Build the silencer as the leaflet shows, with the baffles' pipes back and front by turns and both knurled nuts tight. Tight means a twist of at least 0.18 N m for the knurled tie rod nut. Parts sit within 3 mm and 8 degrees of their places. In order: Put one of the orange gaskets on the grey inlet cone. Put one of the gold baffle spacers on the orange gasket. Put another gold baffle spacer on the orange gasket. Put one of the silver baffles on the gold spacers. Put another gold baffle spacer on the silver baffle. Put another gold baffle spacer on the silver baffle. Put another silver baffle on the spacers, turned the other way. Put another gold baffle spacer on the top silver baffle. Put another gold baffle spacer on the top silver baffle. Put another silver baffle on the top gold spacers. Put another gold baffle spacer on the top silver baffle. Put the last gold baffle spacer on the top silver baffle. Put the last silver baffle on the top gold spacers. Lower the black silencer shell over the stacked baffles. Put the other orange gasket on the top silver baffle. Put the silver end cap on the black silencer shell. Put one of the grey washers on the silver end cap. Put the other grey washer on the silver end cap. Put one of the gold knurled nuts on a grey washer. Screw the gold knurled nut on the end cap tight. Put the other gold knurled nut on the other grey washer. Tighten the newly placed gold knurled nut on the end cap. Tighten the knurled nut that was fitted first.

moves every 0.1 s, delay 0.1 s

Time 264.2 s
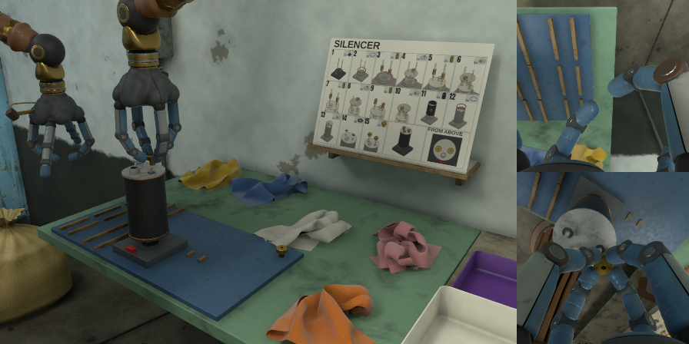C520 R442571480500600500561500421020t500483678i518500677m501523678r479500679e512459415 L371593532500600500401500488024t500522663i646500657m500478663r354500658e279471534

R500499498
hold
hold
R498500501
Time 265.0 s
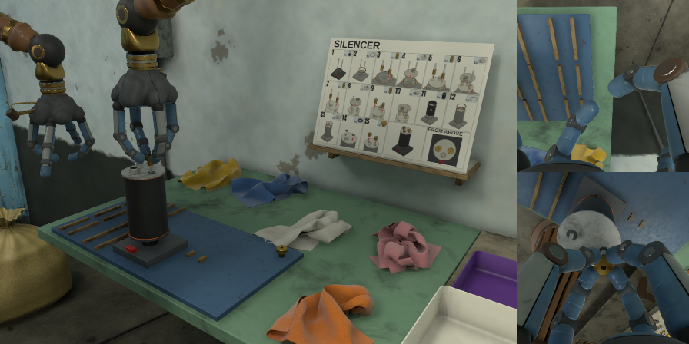C520 R440572481499600500561500421020t500483678i518500678m501523678r479500679e511459416 L371593532500600500401500487024t500522663i646500657m500478663r354500658e279471534

R500504498
R500505498
R500504499
R500502499i491501496m497484492r516500492
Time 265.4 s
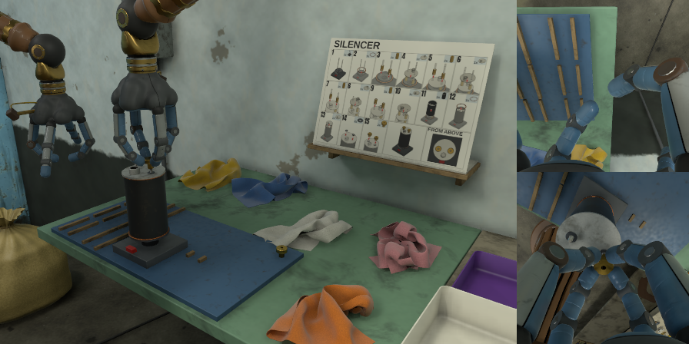C520 R440573481499600500561500421020t500483678i518500678m501523678r479500679e511461416 L371593532500600500401500487024t500522663i646500657m500478663r354500658e279471534

hold
hold
hold
R500500498
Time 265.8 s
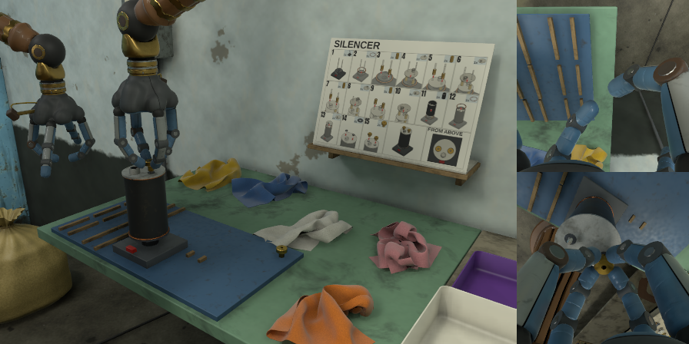C520 R440575481499600500561500421020t500483678i519500678m501523678r479500679e511461417 L371593532500600500401500487024t500522663i646500657m500478663r354500658e279471534

R501501498500504500500
R501500498500521500500t500508496i493501496m497486493r513500493
R501500498500540500500t500510495i490501495m497484492r515500492
R501500498500549500500
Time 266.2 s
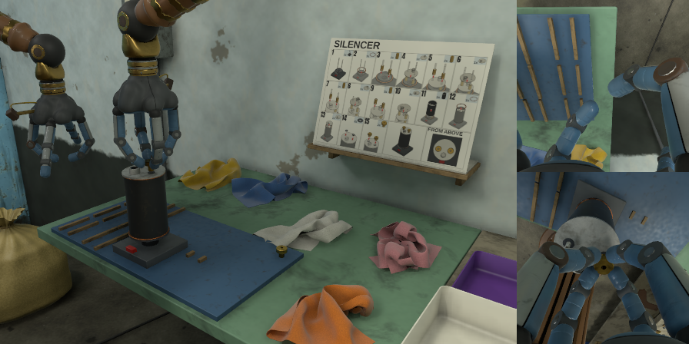C520 R441575481499600500543500410020t500483678i519500678m501523678r479500679e511463415 L370593532500600500401500487024t500522663i646500657m500478663r354500658e279471534

R500500498500551500500e499521491
R499500498500551500500i491501495
R499500498500551499500
R498500498500550500500
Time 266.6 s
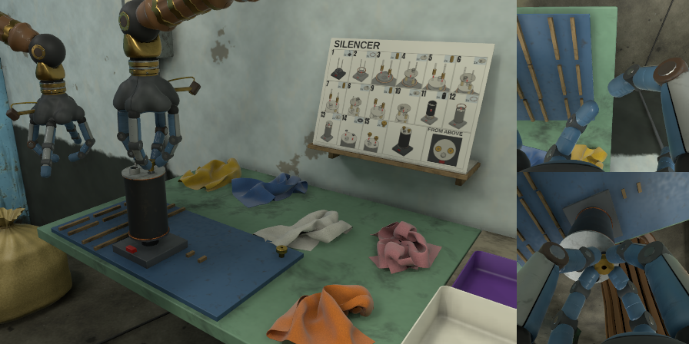C520 R441575481499600500467500405020t500483678i519500678m501523679r479500678e511472410 L371593532500600500401500488024t500522663i646500657m500478663r354500658e279471534

R498500499500550500500
R498500499500551500500
R498500499500551500500
R497500500501550500500e490527491
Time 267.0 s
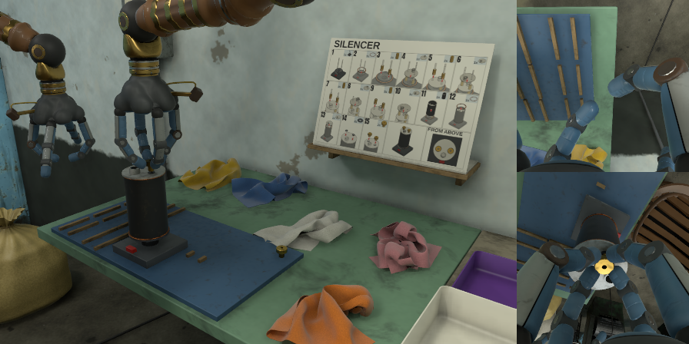C520 R442575481500600500411500455020t500483679i519500678m502523678r480500678e509484404 L371593532500600500401500488024t500522663i646500657m500478663r354500658e279471534

R497500501501551500500
R497501501500553500500t501510494i490503495m495484492
R497501501500553500500
R497501501501553500500e483530490
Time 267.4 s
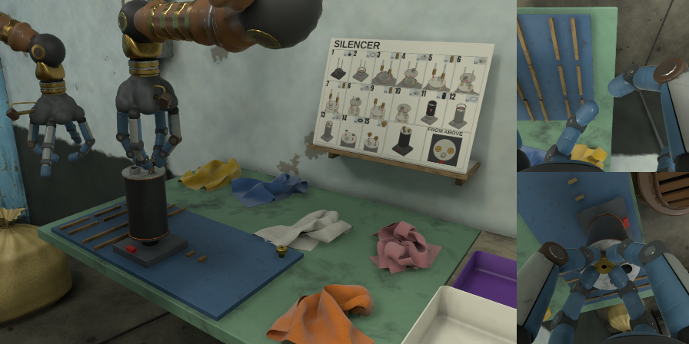C520 R441575480500600500405500532020t500482679i520499678m502522678r480500678e505497398 L371593532500600500401500488024t500522663i646500657m500478663r354500658e279471534

R498501501501553500500
R498501501501553500500
R499500501500554500500
R499500502500555500500t501512494m496486493r513502493e474532492
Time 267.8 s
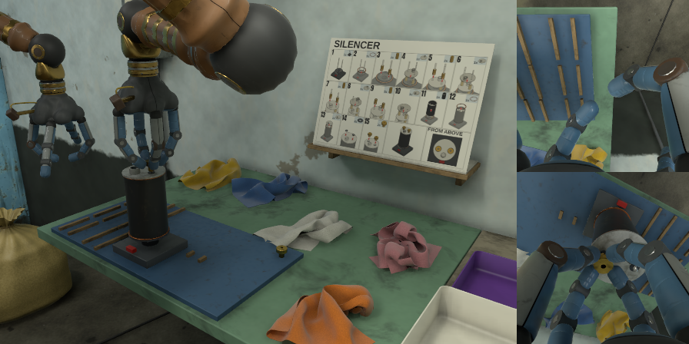C520 R441575480500600500448500586020t500482679i520499678m501521678r480499678e497511393 L371593532500600500401500488024t500522663i646500657m500478663r354500658e279471534

R499501502501555499500
R500500501501555499500t501512494
R500500501501556499500t501512493r514503492e467529493
R501500501501556499500t501512493
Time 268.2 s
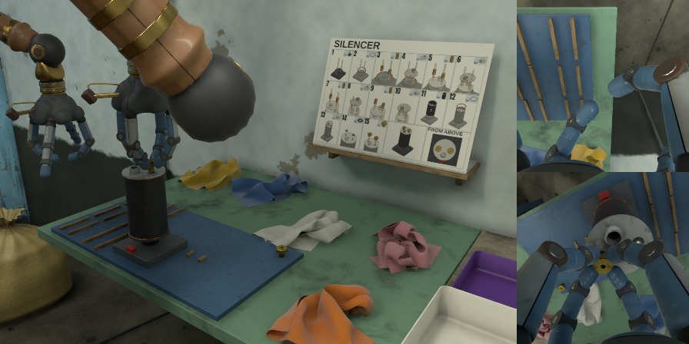C520 R440575480500600499539501592020t500482679i519499678m501521678r479498678e484525388 L371593532500600500401500487024t500522663i646500657m500478663r354500658e279471534

R501500501501556499500t501512494i491503496
R501501501501556499500t501512494e463523497
R501501500500553499500t501512494i492502496r515503492
R501501500500549499500t501512494m498486492e474513500
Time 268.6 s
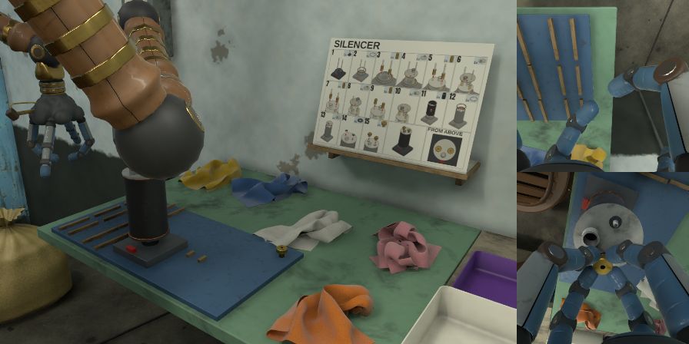C520 R440575481499600499591501541020t500482679i518500678m500522678r479499678e468537385 L370593532500600500401500487024t500522663i646500657m500478663r354500658e279471534

R501501500501547499500t501512494e487506501
R502501499501546499500t501511494r516502492e497501501
R502501499500544499500t501511494e501499501
R501500499500529499500t501511494e502499502
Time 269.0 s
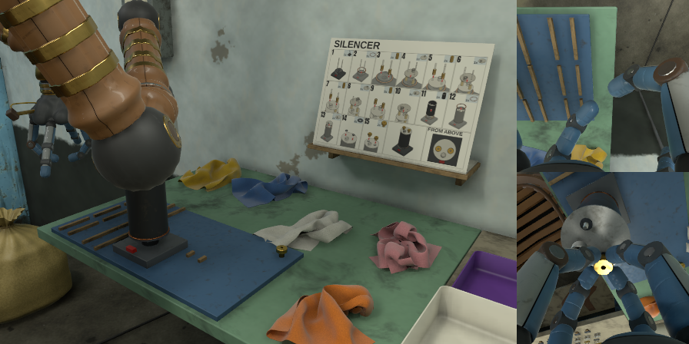C520 R440575481499600499595501470020t500483679i518500678m500522678r479500678e461541385 L370593532500600500401500487024t500522663i646500657m500478663r354500658e280471534

Rt501511494
Rt501511494m498484492
Rt502511494
R501501498t501509495i493501497m498487494r512501494
Rt500503498i497500499m499495498r505501498
Rt500499500i501500500m500501500r499500500
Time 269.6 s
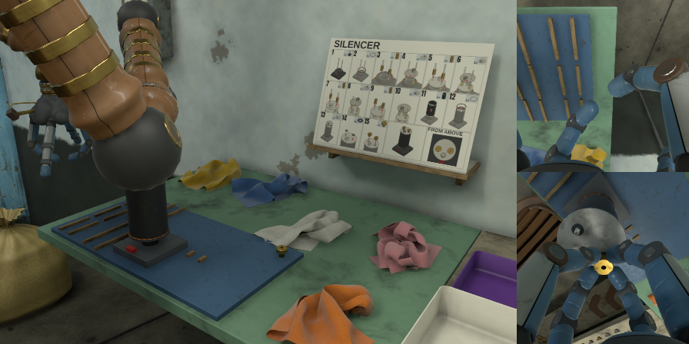C520 R440575481500600499585500447020t500483679i519500678m501523678r479500678e461541385 L371593532500600500401500487024t500522663i646500657m500478663r354500658e280471534

Rt500499500m500501500r499500500
Rt500499500i502500500m500502500r498500500
Rt500498500i502501500m500503500r498501500
hold
Rm499500500
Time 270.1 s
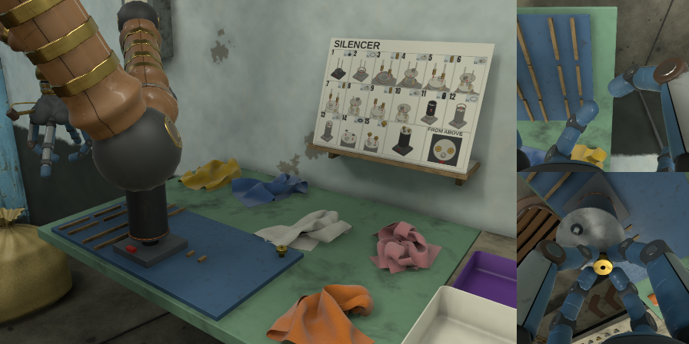C520 R441576481500600499585500447026t500479679i521500678m501525678r476500679e461541385 L371593532500600500401500488024t500522663i646500657m500478663r354500658e280471534

R500499499m500498500
R500495499m500497500r501500500e509494504
R500491498500498500500t500499500e518490505
R501489498500479500500t500498500i501500500e528484506
R501489499500457500500e536478508
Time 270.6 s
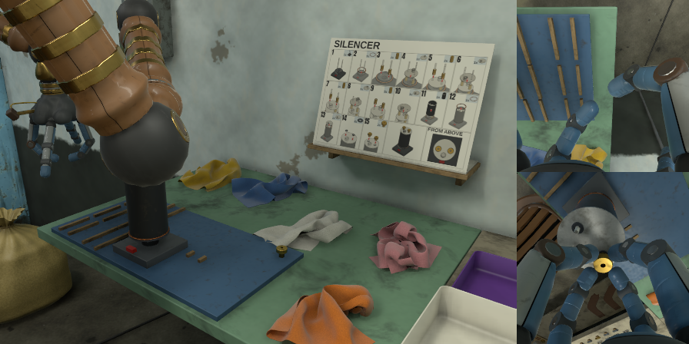C520 R440574481500600499585500448025t500479679i522501678m501524679r476500679e464539386 L371593532500600500401500488024t500522663i646500657m500478663r354500658e279471534

R501492499500447501500e539474508
R500497499500444501500t500499500e538472508
R500499498500443501500i501499500
R500499498499444501500m499501500e534469509
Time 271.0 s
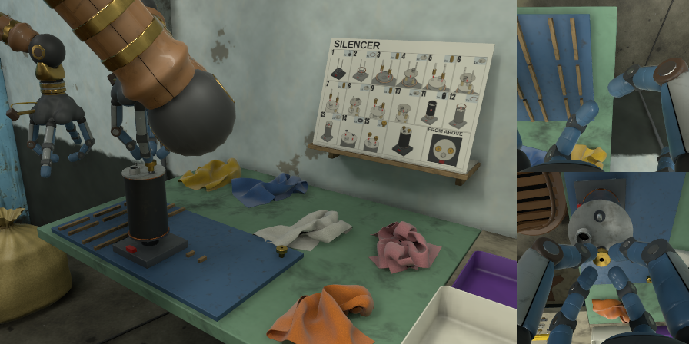C520 R440571481501600500598499518027t500477679i523501678m501523679r477500679e480528389 L371593532500600500401500488024t500522663i646500657m500478663r354500658e279471534

R501499499499444501500
R501499499500444501500e530466511
R500499499500445501500
R500499498500446501500
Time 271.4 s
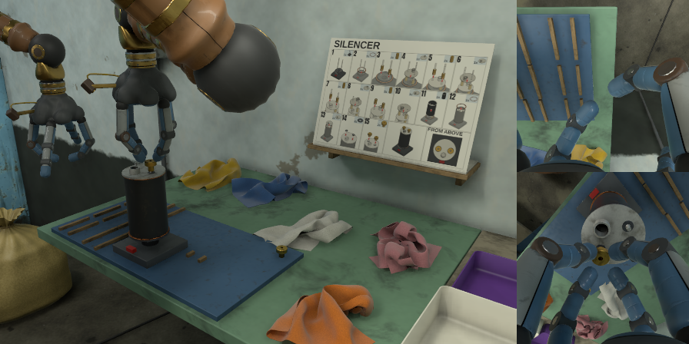C520 R440571481501600500551500586028t500476679i524500678m500524679r477500679e494515393 L371593532500600500401500488024t500522663i646500657m500478663r354500658e279471534

R500499498500447501500e521468512
R501499498500447501500
R501498499500447500500
R500498499500447500500e513468514
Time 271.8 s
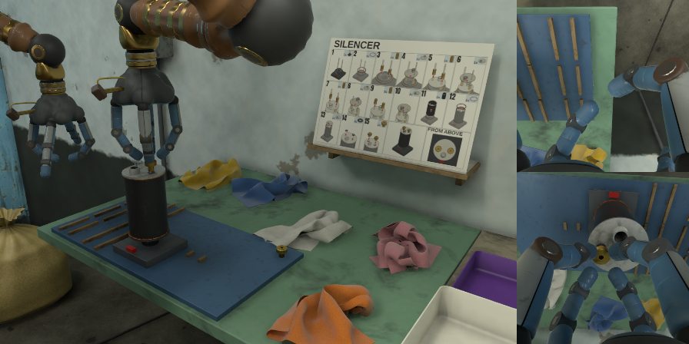C520 R441571481501600500472500596028t500476679i524500678m500524679r477500679e503501397 L371593532500600500401500487024t500522663i646500657m500478663r354500658e279471534

R500499499500448501500
R500499499500449501500
R501499498500450500500e508472513
R501499498500450500500
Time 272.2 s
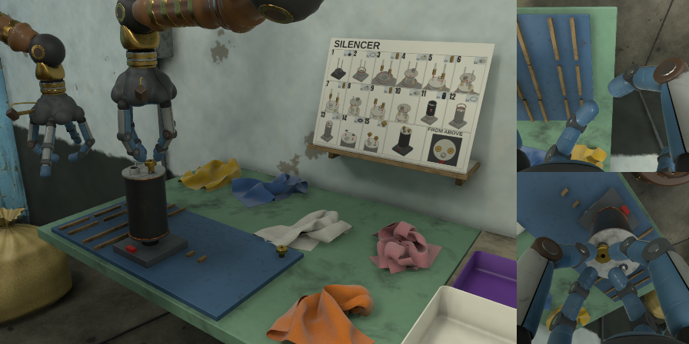C520 R441571481501600501417500556028t500476679i524500678m500524679r477500679e508488402 L371593532500600500401500488024t500522663i646500657m500478663r354500658e279471534

R500499499500449500500
R500499499500449500500
R500499498500450500500e503474513
R500499498500450501500
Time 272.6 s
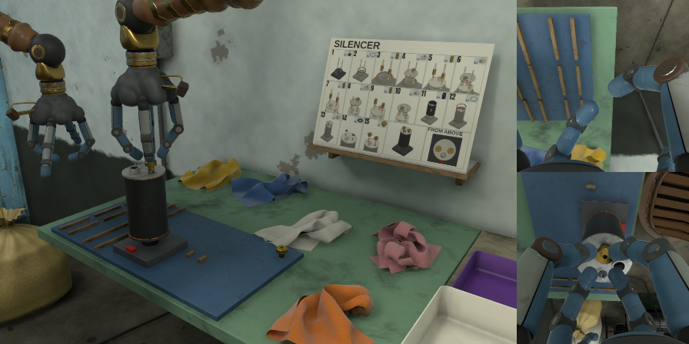C520 R441571481501600501402501482028t500476679i524500678m500524679r477500679e511476408 L371593532500600500401500488024t500522663i646500657m500478663r354500658e279471534

R500499498500450501500
R500499499500450500500
R500499499500451500500e499477513
R501499498500452500500
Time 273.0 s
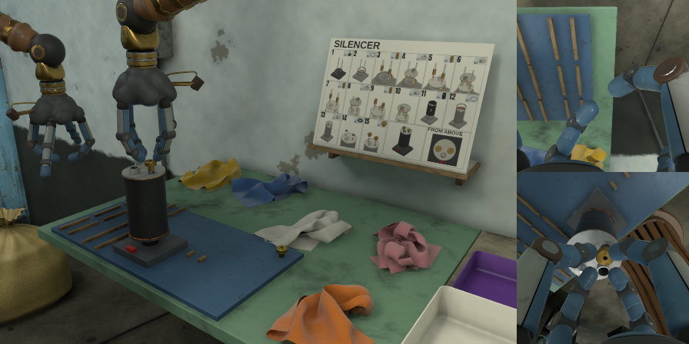C520 R441571481500600501450500414028t500476679i524500678m500524679r477500679e512466413 L371593532500600500401500487024t500522663i646500657m500478663r354500658e279471534

R501499498500452500500
R500499498500452500500
R500499498500452500500
R500499498500454500500e497481510
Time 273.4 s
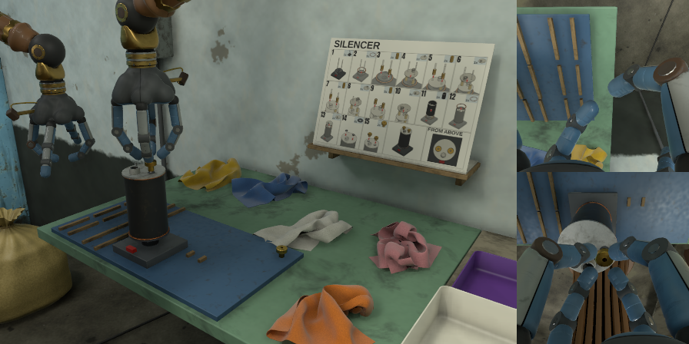C520 R441571481500600500521500402028t500476679i524500678m500524679r477500679e511457417 L371593532500600500401500487024t500522663i646500657m500478663r354500658e279471534

R500499499500470501500
hold
R501499498500499500500
hold
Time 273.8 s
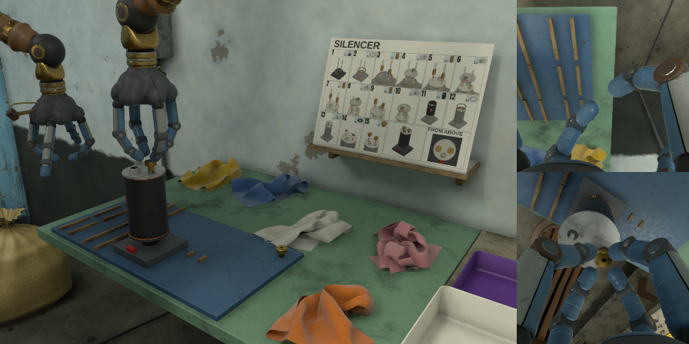C520 R441571481500600500562500421028t500476679i524500678m500524679r477500679e510452420 L371593532500600500401500487024t500522663i646500657m500478663r354500658e279471534

hold
hold
R500505497t500505500i496500500m500496500r504500500
R500510495500503500500
R500508496500520500500i496500500m500496500r504500500
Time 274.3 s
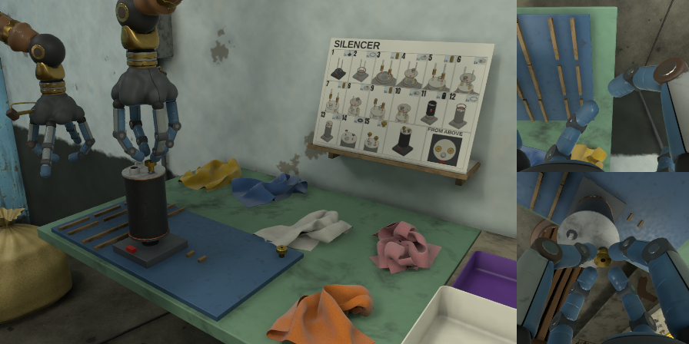C520 R441572481500600500561500421027t500477679i523500679m500524679r477500679e510452420 L371593532500600500401500488024t500522663i646500657m500478663r354500658e279471534

R501503497500539500500t500503498i496500498m500496498r504500498
R501501497500548500500t500505497i493501496m500493496r507500496
R501502498500549500500e502521490
R501502498500549500500m500495498
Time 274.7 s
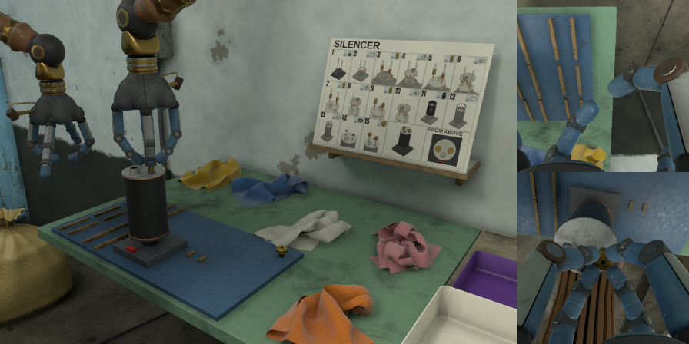C520 R441573480499600500527500404020t500481679i520499678m500520678r480500678e511460416 L371593532500600500401500487024t500522663i646500657m500478663r354500658e279471534

R500501497500550500500r505500498
R500501497500551499500r505499498
R501502498500551499500e498523490
R500502498500551500500
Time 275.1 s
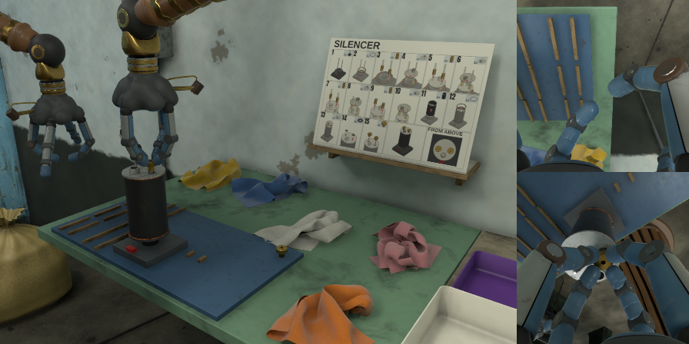C520 R441573480499600500454500411018t500481678i519499678m500519678r482500678e512470411 L371593532500600500401500487024t500522663i646500657m500478663r354500658e279471534

R500502498500551500500i495501498
R501502498500552500500e495527489
R500502498500552500500
R500502498500551500500
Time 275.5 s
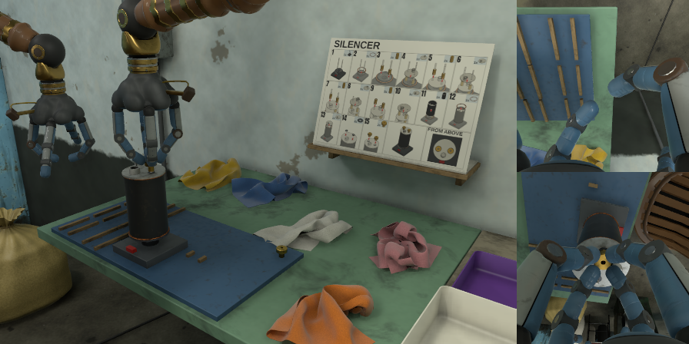C520 R441573480500600501402500478018t500482678i519499677m500519678r482500678e510480406 L371593532500600500401500488024t500522663i646500657m500478663r354500658e279471534

R500502498500551500500
R500502498500551499500e490528491
R500502498500552499500
R500502498500553500500i496501498r504498498
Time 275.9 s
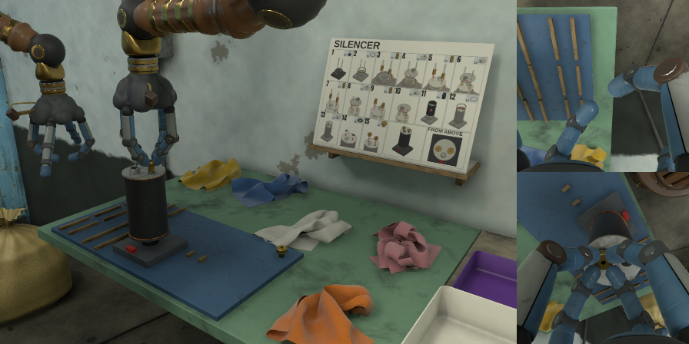C520 R441573480500600501415500552018t500482678i519499677m500519678r482500678e507492400 L371593532500600500401500488024t500522663i646500657m500478663r354500658e279471534

R500502498500553500500e484531488
R500502498500553500500
R500503498500554500500
R500503498500555500500e477532490
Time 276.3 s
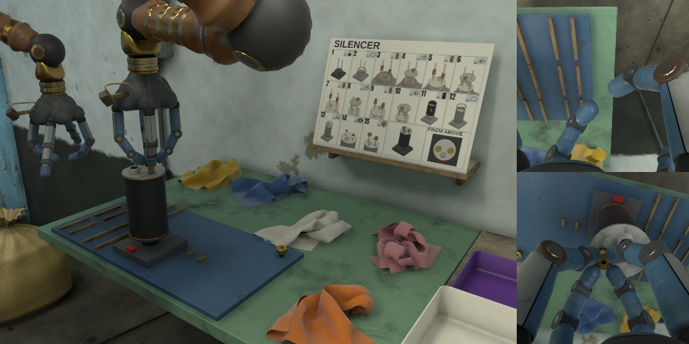C520 R441573480500600500477500597017t500482678i519499677m500519678r482500677e501506394 L371593532500600500401500487024t500522663i646500657m500478663r354500658e279471534

R500503498500556499500
R500503499500556499500
R500503499500556500500e468532492
R500502498500557500500
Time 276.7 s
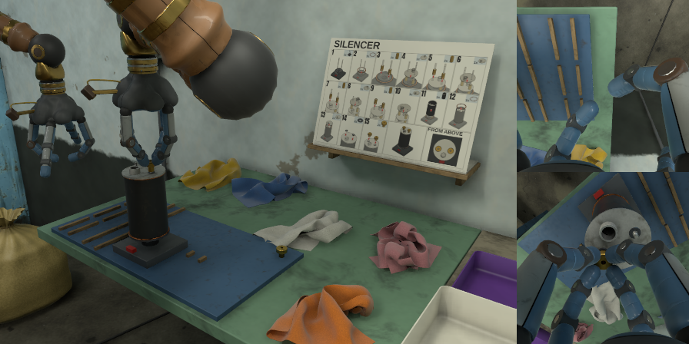C520 R441574480500600500557500582017t500482678i519499677m500519678r482500677e489520389 L371593532500600500401500488024t500522663i646500657m500478663r354500658e279471534

R500502498500557499500e464529494
R500502498500556499500
R500502498500555499500m499495498r503500499e463524497
R500502498500552499500
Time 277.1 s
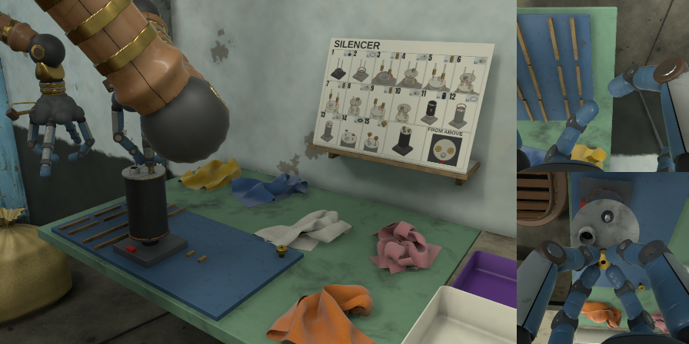C520 R441573480499600499598501522017t500482678i518499677m500519678r483499677e474533386 L371593532500600500401500488024t500522663i646500657m500478663r354500658e279471534

R501502498500547499500e477513500
R501498498500531499500e498500503
R501493499e514491506
R501492499500484500500e526484507
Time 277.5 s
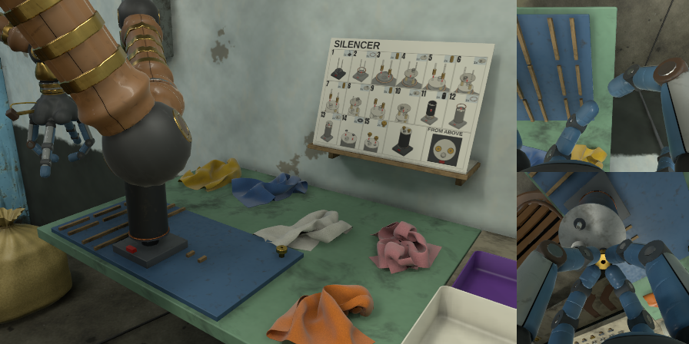C520 R441573480499600499586500449015t500483677i518499677m500517677r483499677e465539385 L370593532500600500401500487024t500522663i646500657m500478663r354500658e279471534

R500495498500459500500t500502500i497500499m501498499r504501498e535478507
R500497498500446500500t500496502i505500503m501505503r496501502e538473507
R500498498500443500500t500497501i503500502m501502501r498500501
R501498499500444501500t500496502i504500503m500504503r495500503e536469508
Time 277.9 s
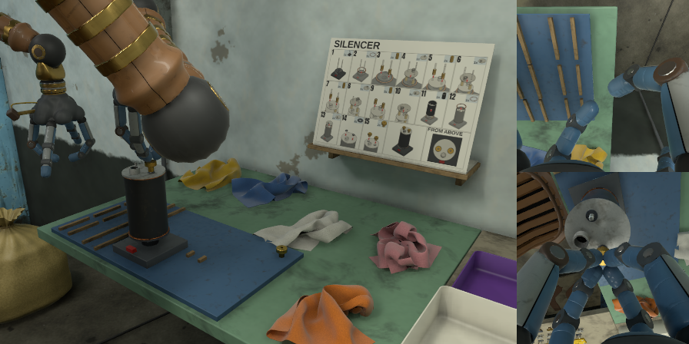C520 R441571480501600499600499495010t500485677i515500676m500514676r486500676e478530387 L371593532500600500401500488024t500522663i646500657m500478663r354500658e279471534

R500499499500444501500
R500499498500444501500e531466510
R500499498500444501500
R501498499499445501500
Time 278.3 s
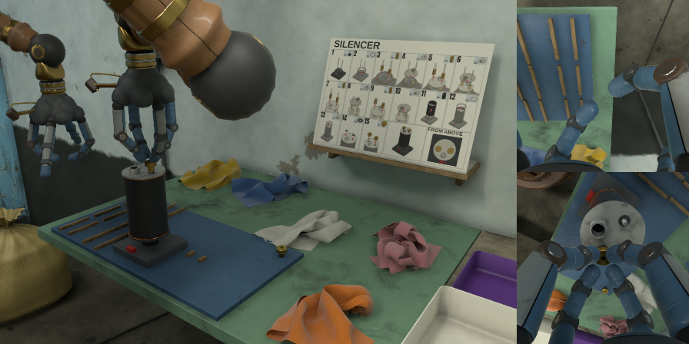C520 R441571480501600500569499572018t500481679i519500679m500519679r482500679e492517391 L371593532500600500401500487024t500522663i646500657m500478663r354500658e279471534

R500499499499447501500e523467514
R500499499500447501500
R500499498500447501500
R500499498500448501500e515469512
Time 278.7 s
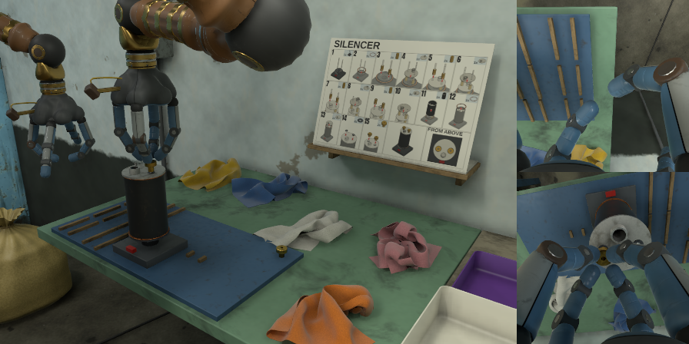C520 R441571480501600500494500600018t500481679i519500679m500519679r481500679e502502396 L371593532500600500401500488024t500522663i646500657m500478663r354500658e279471534

R500499498500449500500
R501499499500449500500
R500499499500449501500e509472512
R501499498500450501500
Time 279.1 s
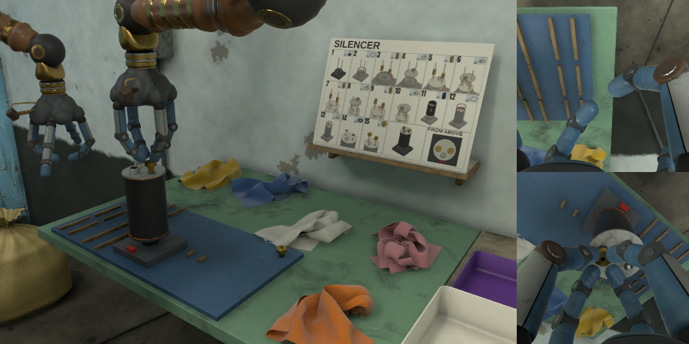C520 R441571480501600501425501566018t500481679i519500679m500519679r481500679e508489401 L371593532500600500401500487024t500522663i646500657m500478663r354500658e279471534

R501499498500450500500
R500499498500450500500e504473514
R500499498500450500500
R500498499500449500500
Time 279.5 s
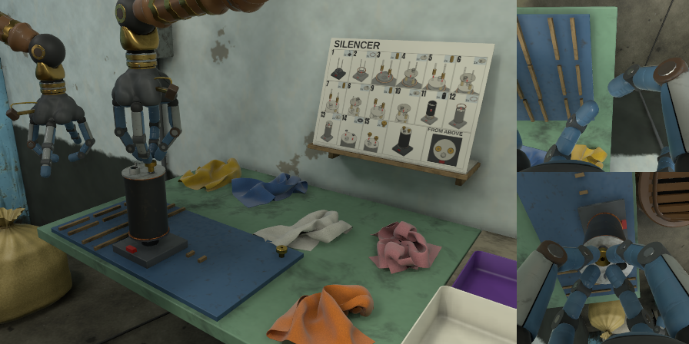C520 R441571480501600501400501496018t500481679i519500679m500519679r481500679e511477407 L371593532500600500401500487024t500522663i646500657m500478663r354500658e279471534

R499499499500449500500
R500499498500450500500e501476512
R501499498500450501500
R500499498499451501500
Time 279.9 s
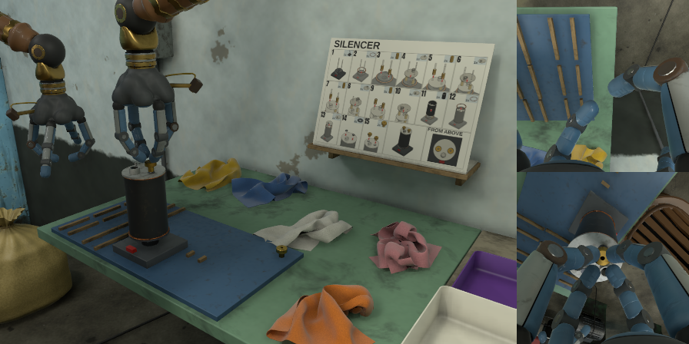C520 R441571480500600501431501427018t500481679i519500679m500519679r481500679e512467412 L371593532500600500401500488024t500522663i646500657m500478663r354500658e279471534

R500499499500452500500
R500499498500452500500e497480512
R501499498500452500500
R501499498500452500500
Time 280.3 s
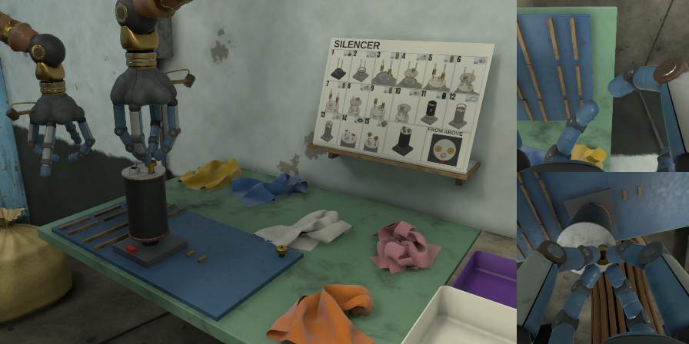C520 R441571480500600500499500400018t500481679i519500679m500519679r481500679e511458417 L371593532500600500401500488024t500522663i646500657m500478663r354500658e279471534

R500499499500452501500e497482509
R500499499500466501500
R500499498500486500500
hold
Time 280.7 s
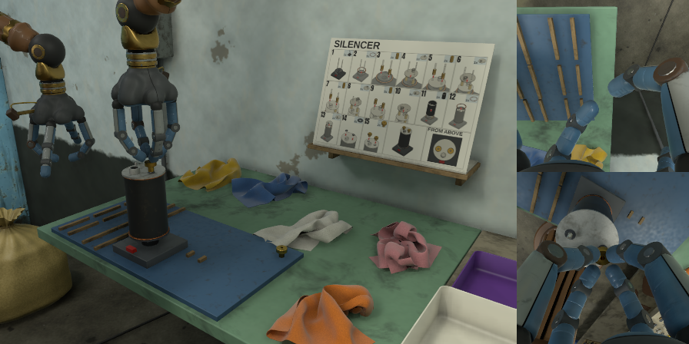C520 R441571480500600500557500418018t500481679i519500679m500519679r481500679e510450420 L371593532500600500401500487024t500522663i646500657m500478663r354500658e279471534

hold
R501506499
R501511499500504500500
R500508499500521500500
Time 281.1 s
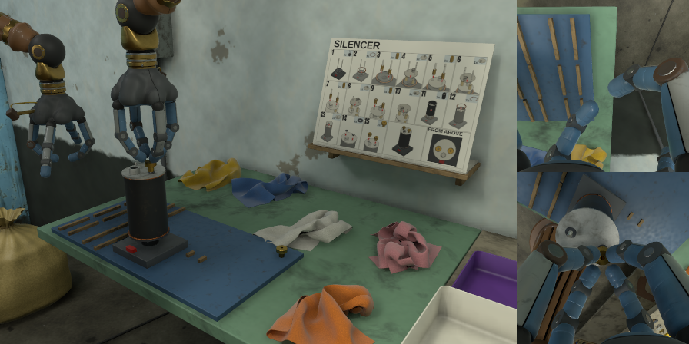C520 R441572480500600499562500421018t500481679i519500679m500519679r481500679e510451420 L371593532500600500401500488024t500522663i646500657m500478663r354500658e279471534

R500503498501539500500
R500503498501547500500
R501503498500549500500e502520491
R501503498500550500500m499500499r500499500
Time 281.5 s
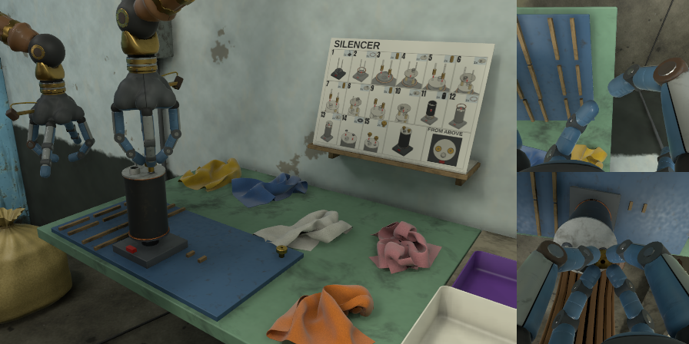C520 R441573480499600500518500402018t500482678i519500679m501519679r481501679e511458417 L371593532500600500401500488024t500522663i646500657m500478663r354500658e279471534

R500503499500551500500r500499500
R500503498500551500500t500499501i499500500
R500503498500551500500m498499500r500498500e498524491
R500503498500552500500
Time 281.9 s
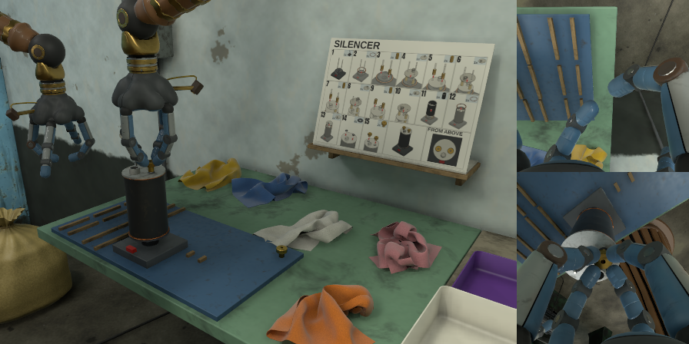C520 R441573480499600501446500416018t500482679i519500679m501519679r481501679e512467412 L371593532500600500401500488024t500522663i646500657m500478663r354500658e279471534

R500503498500552500500
R500503498500551500500
R500503498500551500500e494527490
R500503499500552500500
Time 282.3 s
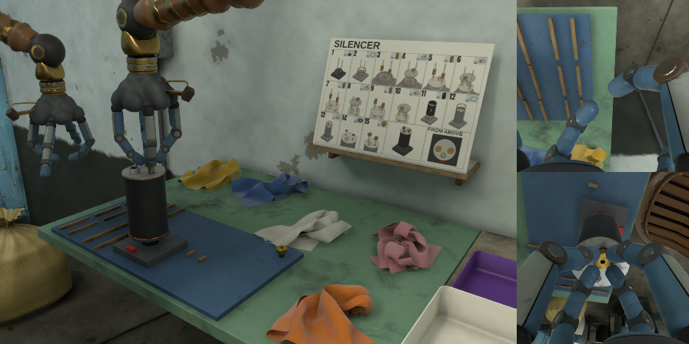C520 R441573480500600501403500477018t500481679i519500679m499519679r481500679e511478407 L371593532500600500401500488024t500522663i646500657m500478663r354500658e279471534

R501503499500552500500
R501503498500551500500e491529489
R500503498500552500500
R500503498500553500500m500499499
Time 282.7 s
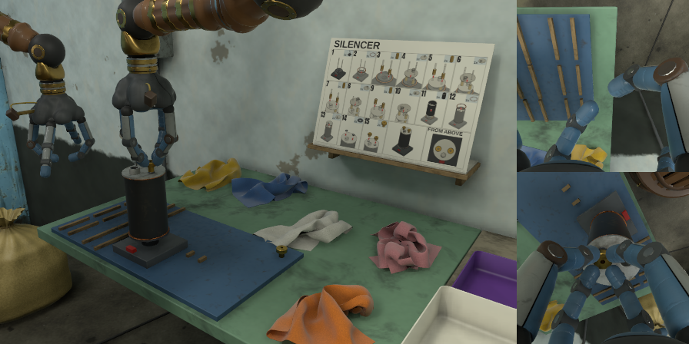C520 R441573480500600501414500552018t500481679i519500679m499519679r481500679e508490402 L371593532500600500401500488024t500522663i646500657m500478663r354500658e279471534

R501503498500553500500r501499500e485531488
R500503498500554500500
R500504498500554500500
R500504498500554500500m500498500r501499500e479533489
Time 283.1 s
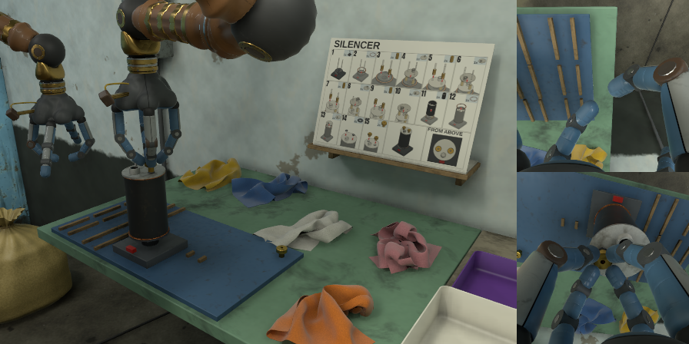C520 R441574480500600500477500597019t500481679i519500679m500519679r481500679e502503396 L371593532500600500401500487024t500522663i646500657m500478663r354500658e279471534

R500503498500554499500i499500499m501498500e477531490
R500503498500555499500
R500503498500556500500t500500499e470533490
R500503498500557500500
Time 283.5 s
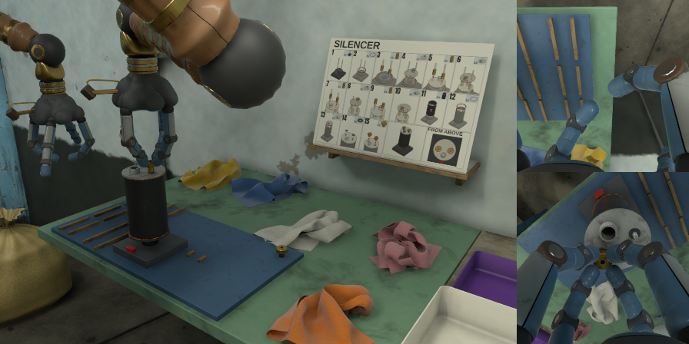C520 R441574480500600499555500583019t500481679i519500679m500519679r481500679e492517390 L371593532500600500401500487024t500522663i646500657m500478663r354500658e279471534

R500504498500557499500i498500500r502499500e466531492
R500503498500557499500e465529494
R500503498500557499500t500501500
R500503498500556499500e461525496
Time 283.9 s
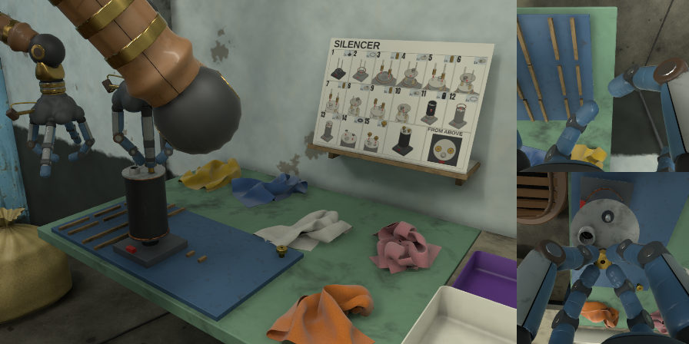C520 R441574480499600499599501513019t500480679i519499679m501519679r481500680e478531386 L371593532500600500401500488024t500522663i646500657m500478663r354500658e279471534

R500502498500551499500i498501499r502499499e468518498
R500497498500531499500m499498499e488506502
R500493498500505499500t500502500e509494505
R501493499501476499500t500501500i497501499r501500499e526484506
